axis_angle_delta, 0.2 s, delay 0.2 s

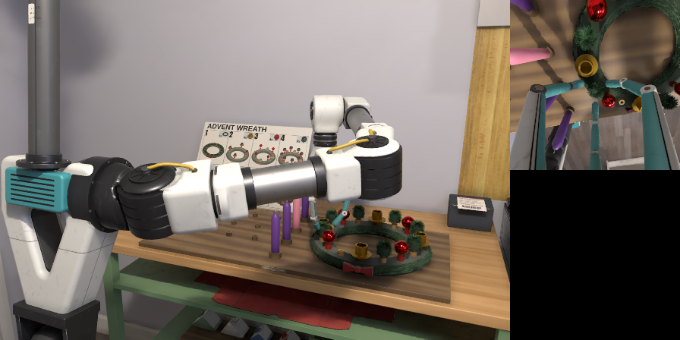R 543 -386 939, -5 -2 -100, -64 -77 5, 51, tips 0 -32 200, 27 16 199, -27 16 199. Base. Camera -540 -656 1371, 89 38 -25, 39 -92 -1

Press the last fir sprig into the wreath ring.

position: 0.9 6.8 7.6; rotation: 0.16 -0.36 0.92 8.1; gripper: 5.0; thumb: 0.0 0.0 0.0; index: 0.0 0.0 0.0; middle: 0.0 0.0 0.0
